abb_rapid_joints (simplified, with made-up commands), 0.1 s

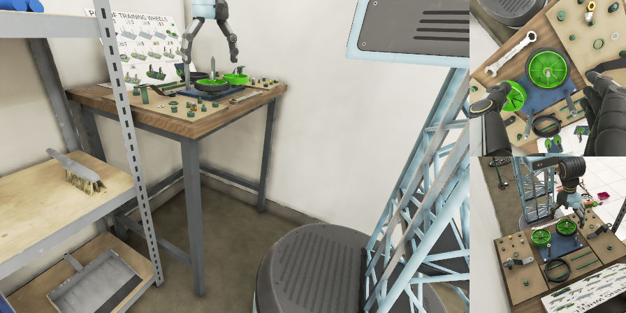R joints 19 30 10 119 -10 32 -51, 611 -101 937, 1 0 -100, 66 75 0, 142, tips 0 -84 176, 30 82 178, 0 82 178, -30 81 178. Torso joints 530. Base. Camera 146 586 1012, 40 -78 -49, -88 -48 3
MoveAbsJ [18.7,29.7,10.0,119.2,-9.6,31.6,-50.7], v10, fine, tool0;
g_MoveTo 142.0;
Set_thumb [0.0,-83.6,175.8];
Set_index [30.3,81.9,178.0];
Set_middle [0.0,81.7,178.0];
Set_ring [-30.3,81.4,178.1];
Set_torso [530.0];
Set_base [0.0,0.0,0.0];

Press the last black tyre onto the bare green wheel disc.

MoveAbsJ [19.9,29.9,9.8,115.7,-8.6,35.0,-52.9], v150, fine, tool0;
g_MoveTo 141.7;
Set_thumb [0.0,-84.2,175.9];
Set_index [30.3,81.8,178.0];
Set_middle [0.0,81.8,178.0];
Set_ring [-30.3,81.3,178.1];
